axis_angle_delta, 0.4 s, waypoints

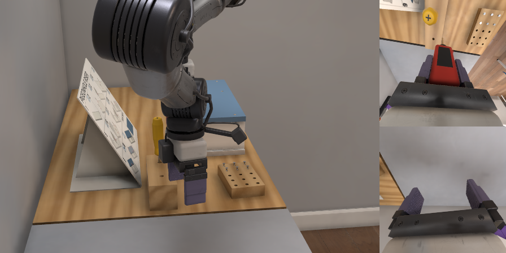R -21 -290 997, 0 0 -100, 72 -69 0, 94. L -221 18 1039, 0 0 -100, 83 56 0, 42. Base. Camera 439 -1121 1477, -45 82 -36, 88 47 -1

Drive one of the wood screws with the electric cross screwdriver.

right position: 0.0 0.0 0.0; rotation: -0.58 -0.22 0.79 0.1
left position: 5.7 9.3 -0.7; rotation: 0.31 -0.95 0.02 0.2; gripper: 3.2
base: 0.0 0.0 0.0
